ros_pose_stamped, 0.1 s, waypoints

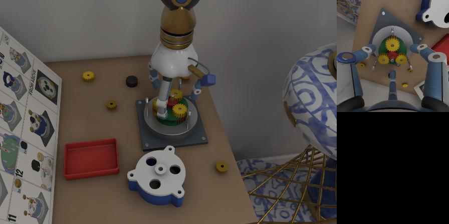R 465 -46 89, 0 0 -100, 100 3 0, 85, tips 0 -51 147, 44 25 147, -44 25 146. Base. Camera 568 404 565, -14 -64 -75, -99 16 5
pose: {position: {x: 0.4652, y: -0.0457, z: 0.0891}, orientation: {x: -0.697, y: -0.717, z: 0.002, w: 0.001}}
gripper: {position: 0.0852}
thumb: {thumb_x: 0.0000, thumb_y: -0.0506, thumb_z: 0.1465}
index: {index_x: 0.0440, index_y: 0.0251, index_z: 0.1465}
middle: {middle_x: -0.0439, middle_y: 0.0252, middle_z: 0.1465}
base: {forward: 0.0000, left: 0.0000, turn_left: 0.000}

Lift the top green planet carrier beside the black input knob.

pose: {position: {x: 0.4648, y: -0.0457, z: 0.0648}, orientation: {x: -0.693, y: -0.721, z: 0.002, w: 0.001}}
gripper: {position: 0.0857}
thumb: {thumb_x: 0.0000, thumb_y: -0.0509, thumb_z: 0.1465}
index: {index_x: 0.0443, index_y: 0.0252, index_z: 0.1465}
middle: {middle_x: -0.0443, middle_y: 0.0253, middle_z: 0.1465}
base: {forward: 0.0001, left: -0.0001, turn_left: 0.000}
